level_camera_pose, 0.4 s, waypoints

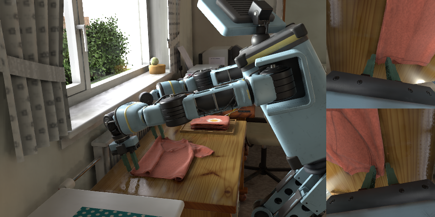R -43 557 1593, 29 95 -8, -92 30 25, 26. L -148 557 1230, 28 96 -8, 92 -29 -27, 26. Base. Camera 586, -1 25 97, 100 5 0
R489639648529595492408530525026 L463639558528596492592471473026 B500500500

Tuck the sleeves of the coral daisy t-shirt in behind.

R491627648517598496405518526032 L464627557516599495595483472032
